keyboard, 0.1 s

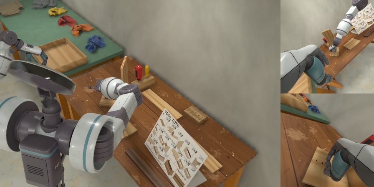R -265 1456 1637, 4 100 7, 28 -8 96, 0, tips 24 46 133, 27 69 135, 9 55 83. L -675 1059 1496, 0 100 0, -92 0 -40, 39, tips 21 -29 153, 30 -87 154, 6 -88 154. Base. Camera 1500, -1 66 75, 100 1 0

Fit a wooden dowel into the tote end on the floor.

R> a2 f2 w1
